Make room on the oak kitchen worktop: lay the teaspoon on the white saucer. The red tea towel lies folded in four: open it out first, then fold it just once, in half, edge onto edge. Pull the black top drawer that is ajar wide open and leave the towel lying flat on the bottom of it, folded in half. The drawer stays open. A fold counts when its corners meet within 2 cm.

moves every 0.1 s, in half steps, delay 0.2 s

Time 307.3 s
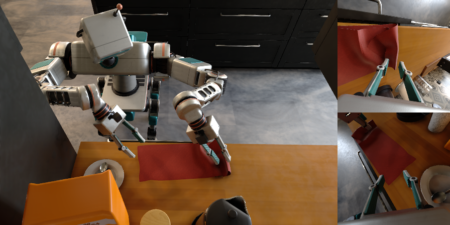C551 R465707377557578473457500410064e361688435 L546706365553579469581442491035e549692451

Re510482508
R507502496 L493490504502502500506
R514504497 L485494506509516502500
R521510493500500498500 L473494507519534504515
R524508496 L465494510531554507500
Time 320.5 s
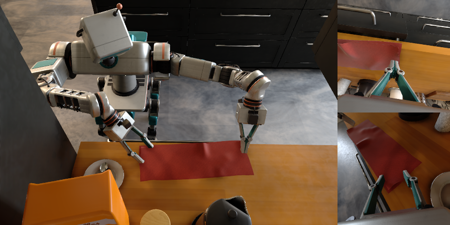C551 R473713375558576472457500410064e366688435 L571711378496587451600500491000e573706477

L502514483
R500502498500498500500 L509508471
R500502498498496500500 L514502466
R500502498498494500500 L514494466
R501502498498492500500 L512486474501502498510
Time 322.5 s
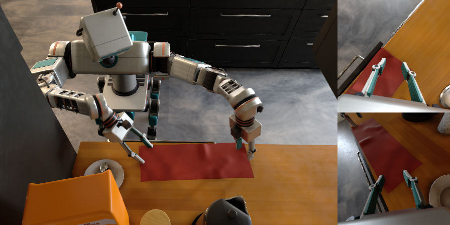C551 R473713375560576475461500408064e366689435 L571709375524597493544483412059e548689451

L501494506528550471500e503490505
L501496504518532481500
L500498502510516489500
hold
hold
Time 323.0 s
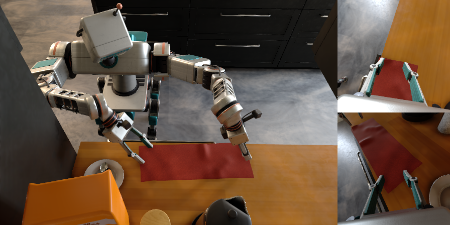C551 R473713375560576475461500408064e366689435 L571708376545589500505497400064e546686452

hold
R504494499 L500510502500502500500
R508490500498500499500 L499518504
R515490501 L498526507500504500500
R519496502 L496526507
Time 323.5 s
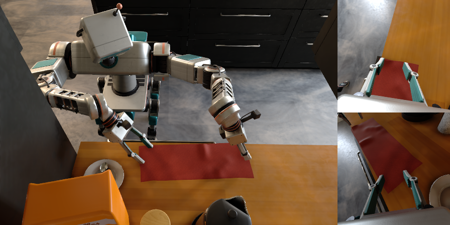C551 R473713375560576475461500408064e366689435 L571708376547588500503499400064e547686452

R515504501500500498500 L495520505
R508510500 L497512503
hold
hold
R500502500
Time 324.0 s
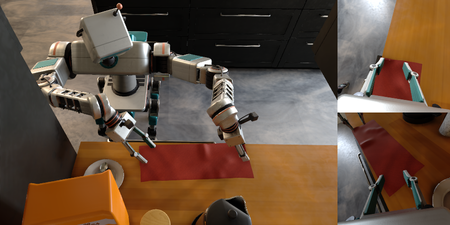C551 R475713375560575474461500408064e368689436 L571712377547588500501499400064e550688454

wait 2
L500504500
L500508500
L500512500
L502514500
L502516500
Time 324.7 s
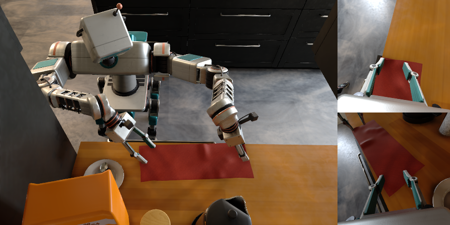C551 R475713375561575474461500408064e368689436 L571712377547589500501499400064e551688454

L500516500
R500500500 L500500500
hold
hold
hold
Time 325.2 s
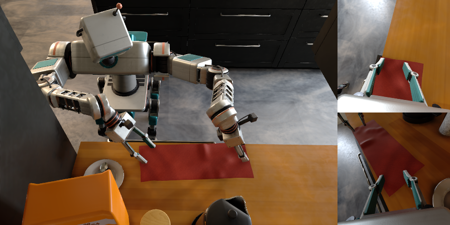C551 R475713375561575474461500408064e368689436 L571713378547588500501499400064e551689454

hold
hold
L500502498
R500500500500500500484 L501502498500502502490
L500502498502502501484
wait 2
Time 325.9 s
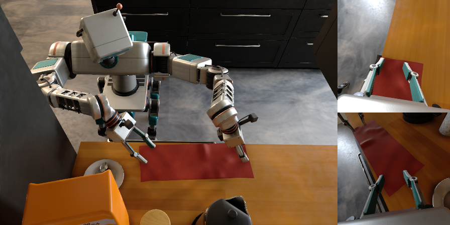C551 R475713375561575474461500408057e368689436 L571713377546589500501499400053e551689454

L500502500500500500500
hold
R498500499500500500490 L500502500500500500490
R500500498500500500490 L500502500500500500490
R500500500500500500493 L502502500500500500493
hold
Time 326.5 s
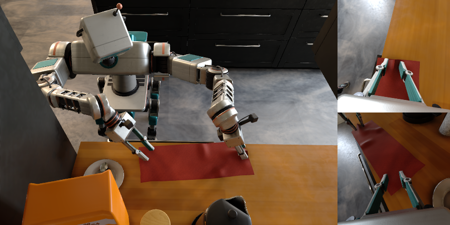C551 R475713375561575474461500408038e368689436 L571713377546589500500500400038e551689454

hold
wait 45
R500502498500500500490 L500502500500500500490
R500502498500500500490 L500502500500500500490
R501502498500500500490 L500504500500500500490
R502504500500500500490 L502504501
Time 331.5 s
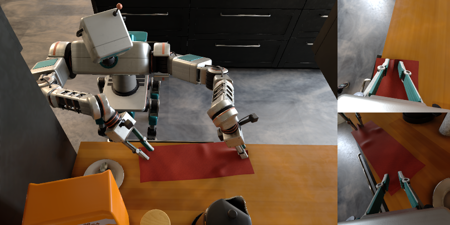C551 R475713375561575474461500408031e368689436 L571713377546589500500499400031e551689454

R504504499500500500490 L502506501502500500490
R504504499500500500491 L502506501502500500490
R502502500500500500494 L502506500502500500490
R502502500500500500495 L502504500500500500494
L502504500500500500494
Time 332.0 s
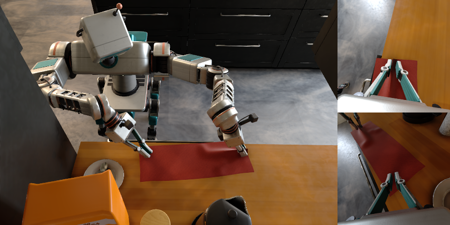C551 R475714375561575474461500408006e368689436 L571714377546589500500500400011e551689454

L502502500
hold
hold
R500500500
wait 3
Re499484504
Re498470509
Re497460513
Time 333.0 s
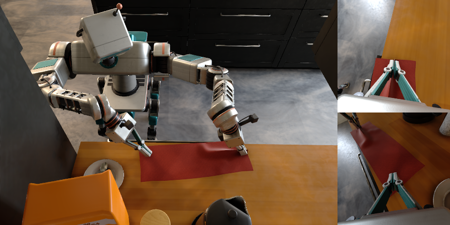C551 R475714375561575474461500408000e368689436 L571714377546589500500500400002e551689454

R500500500500498500525e499464513
R498496500500482500500e506482509
R498490500500466500540
R499490502502464500540
R500488502502476500523
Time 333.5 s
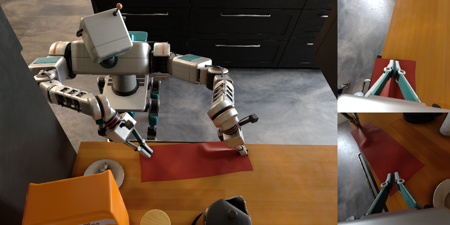C551 R476713375561575475463500407019e368684438 L571714377546589500500500400002e551689454

R503492505
R502498501
R500506500
R500510500
R500512500
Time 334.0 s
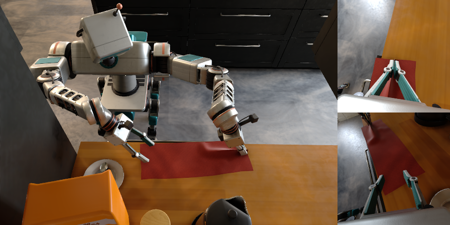C551 R475712375564575485477500403064e372685438 L571714377546589500500500400002e551689454

R500512500
hold
hold
hold
R500496500
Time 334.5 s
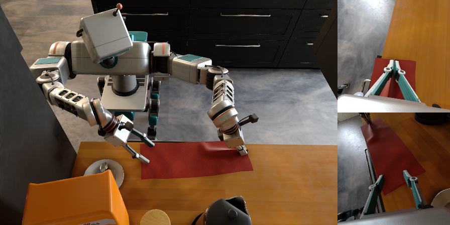C551 R475713375564575485477500403064e371686438 L571714377546589500500500400002e551689454

R501490504
R498490511
R498492519
R496502517
R497510513
R499512506
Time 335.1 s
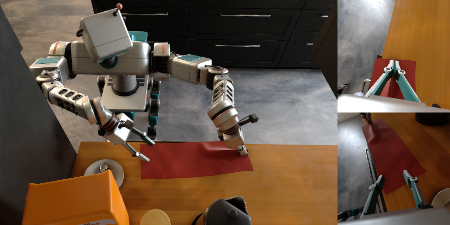C551 R475712377564575485477500403064e370685438 L571714377546589500500500400002e551689454

R499512502500500500487
R498506499
R497504497500498500490
R499504494500498500490
R500504492500500500490
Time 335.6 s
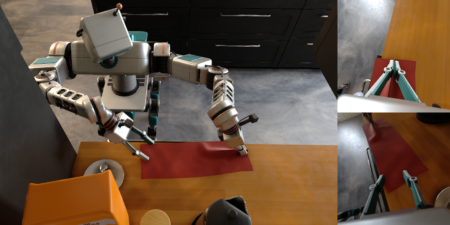C551 R475713378564575485477500403051e367685437 L571714377546589500500500400002e551689454

R500504492500500500490
R500506492499500502490
R500506492
R500508492499500502490
R502508491500500500490
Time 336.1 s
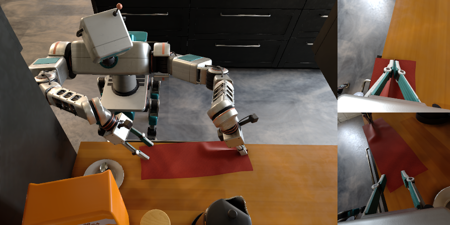C551 R475713377565575486478501402049e368685437 L571714377546589500500500400002e551689454

R502508489500500500490
R502508493500500500490
R503508495500500502490
R501508498500500502490
R501508498500500502490
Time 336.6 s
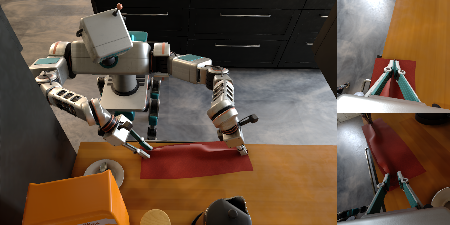C551 R475714376565575485478500402022e369686437 L571714377546589500500500400002e551689454

R502506500500500500493
R502506500500500500494
hold
R500504500500500502495
hold
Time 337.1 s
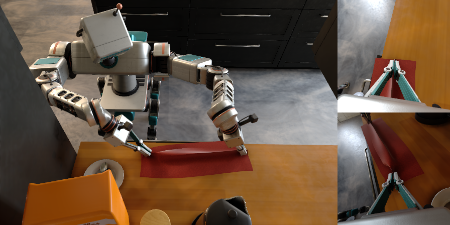C551 R475714376565575485478500402003e369686437 L571714377546589500500500400002e551689454

hold
hold
hold
R500486498499508496500 L499484496494500499500
R497468495499516494500e476476504 L498466492489502497500
R496450493496522491500e471464507 L495448489485504496500
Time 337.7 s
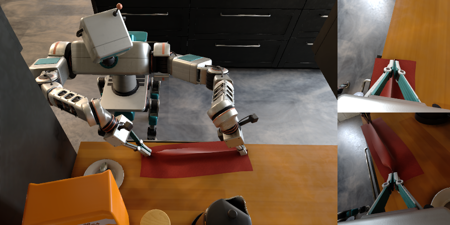C551 R475714376564575485478500402002e370686437 L571714377546589500500500400002e551689454

R494438491495526489500e469464508 L493440489482504494500
R494438491495526489500e471470507 L495440487482504492500
R494440491497526488500e474480504 L495444487482504492500
R493440489497526488500e476486504 L497444486482504492500
R494440491495524489500e482488502 L495444489482504494500
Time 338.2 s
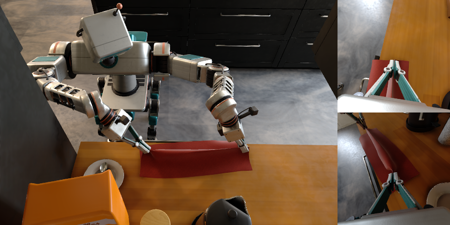C551 R474704374566571474464499407002e364680438 L570704375549587490498489401002e551687455

R496454493496518491500e488492501 L498458490486504495500
Re490498500 L499476494
hold
hold
R498500500500502500500
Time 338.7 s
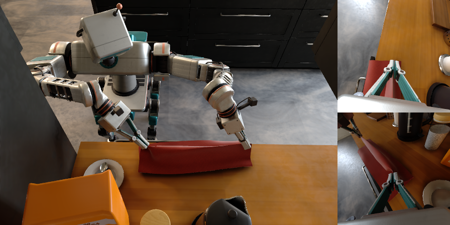C551 R473696373566566464453500412002e362678439 L569696373551584481495480402002e551685456

hold
hold
hold
R489468490494512493500e489498497 L492470492486500503500
R480436478488524486500e475498498 L483438481475502508500
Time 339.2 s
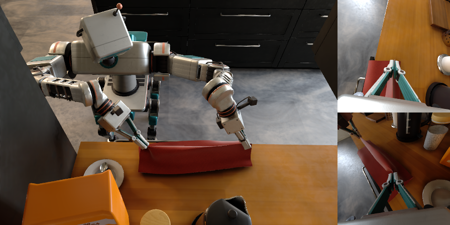C551 R473695373566566464452500412002e362679439 L569695373551584480495480402002e551685456

R472408468485534479500 L475410471464504511500
R470396462482538476500 L473398463458504512500
R472398453481538474500 L475402457456504513500
R478402450479538474500 L480406451456504513500e479494482
R478406444475536473500 L482406445456506515500e471502474
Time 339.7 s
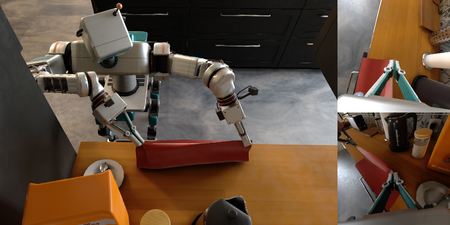C551 R469681367564554446436499423002e358676439 L565681368545581462495460408002e549682456

R479406437471532474500 L485408438456510515500e465508467
R481410429467530473500 L489414429455510517500e466502471
R482414424464528472500 L491418422455512517500e465498475
R485422421464528472500 L495426419455510517500e471498482
R487432421464528472500 L495434421455512517500
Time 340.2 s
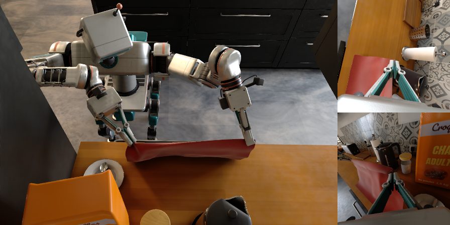C551 R466665357559535427423499437002e357672441 L561665358534573441497438422002e544682452

R490444424467522475500 L498448424458512514500
R491454428468518479500 L499458428462514513500
R492460432471514482500 L497464435464514511500
R490468434473512484500 L495468437465514508500
R492478434473512484500 L498478441465514508500
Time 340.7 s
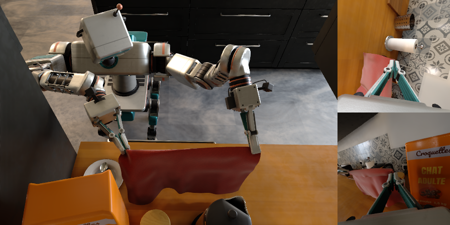C551 R464652342551506414414500449002e363676440 L559653342518556420499418442002e539680449

R494488440476510485500e539536491 L499486445467514508500
R495492456481508488500e530524497 L499492461475510506500
hold
hold
hold
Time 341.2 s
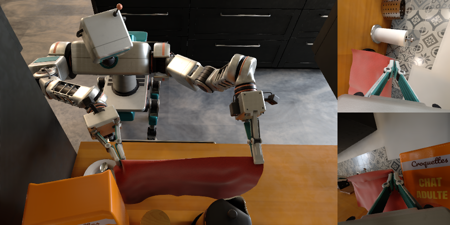C551 R463649332546490412411500454002e370681439 L558650333509542409500409458002e541685448

hold
hold
hold
hold
hold
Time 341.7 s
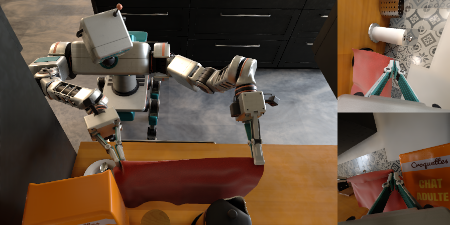C551 R463649332546489412411500454002e370681439 L558650333509540409500409460002e542686448

hold
hold
hold
hold
hold
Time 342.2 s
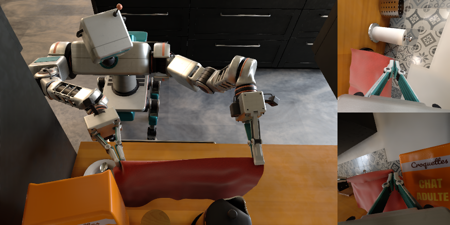C551 R463649332546489412411500454002e370681439 L558650333509540409500408460002e542686448

hold
hold
hold
hold
hold
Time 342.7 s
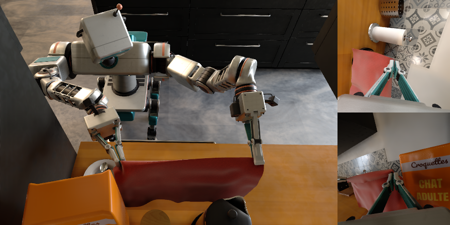C551 R463649332546489412411500454002e370681439 L558650333509540409500408460002e542686448

hold
hold
hold
hold
hold
hold
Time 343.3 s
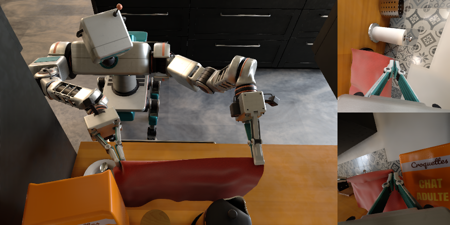C551 R463649332546489412411500454002e370681439 L558650333509540409500408460002e542686448

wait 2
Le485506487
Le476510479
Le471514474
Le468514471
Le466516471
Le466516469
Le463516468
Le461518468
Le461518466
Le461518466
Le459518465
Le459518465
Le459518465
Le459518465
Le459518465
Le460518464
Le461518466
Le461518466
R497506495e500500500 L503504497e398528428
R497516488502502501500e503506497 L505516486e290498397
R496528483e504508499 L504534474
R496536484 L511574469
R501540494505500503500 L517634461518496508500
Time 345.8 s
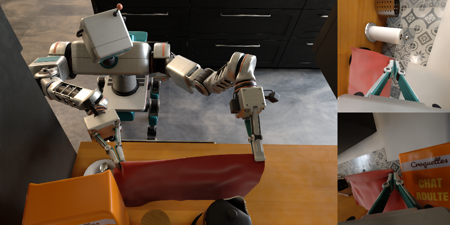C551 R463650330546490412411500454002e371682439 L557639334509534406496406466002e535685444

R499542504512498507500 L518674463532492507500
R496540519519498510500 L512676483544488504500
R494536543524496513500 L506642517547482499500
R496538559526494514500 L508584550541480492500
R495542565529492518500 L507554564538480489500
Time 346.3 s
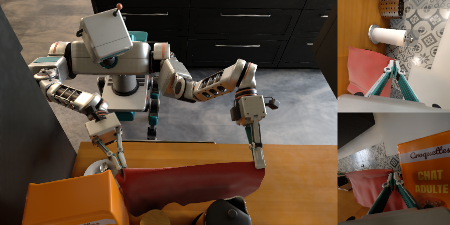C551 R464658332548498412412500452002e367681439 L559657332512546412499411454002e515689435

R495550563531488519500e457476502 L508550566540482488500
R497556563534486521500e460494497 L508554568542482488500
R498558568534484521500e465510490 L505554571544484487500
R497556573532484521500e474518486 L501552574544484485500
R497558573532482523500e474524488 L501556574544486485500
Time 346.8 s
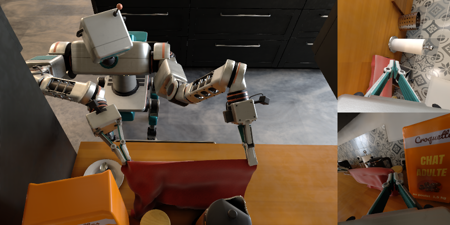C551 R464667344553521418416500446002e359678439 L560668344525565428498426433002e508690433

R499562572531478525500e483522488 L501560574542488486500
R498564570531474525500e487524489 L501562572542490488500e463516491
R501566574529470526500e489518490 L501560574540492488500
R501568574529470526500e494514493 L501562574542494488500
R503570571527468528500e496506499 L503566571542496488500
